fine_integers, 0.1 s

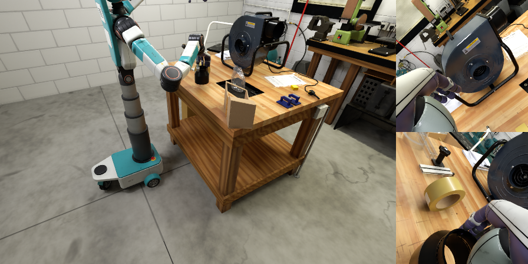R 445 -230 1010, 0 0 -100, 82 57 0, 59, tips 17 10 123, 21 83 123, 4 85 123, -13 79 119, -28 79 107. L 518 -51 1371, 0 0 -100, -100 0 0, 93, tips 15 10 122, 21 -103 119, 4 -105 123, -13 -106 119, -28 -102 98. Camera -217 -1347 1487, 39 68 -62, 87 -49 1
44532,-23000,101022,14580,27806,24,5947,1663,984,12302,2133,8336,12278,395,8527,12263,-1275,7906,11919,-2778,7860,10660,51825,-5133,137050,22218,-22197,-6,9310,1496,976,12200,2128,-10341,11905,399,-10491,12290,-1257,-10562,11937,-2838,-10150,9842

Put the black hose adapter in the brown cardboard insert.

44575,-23016,106108,14585,27815,26,4478,1827,4973,11098,2027,5577,11881,480,7081,11987,-1232,7470,11867,-2778,7864,10658,51819,-5132,137056,22217,-22199,1,9310,1496,976,12201,2128,-10340,11905,399,-10491,12290,-1257,-10562,11937,-2838,-10150,9842
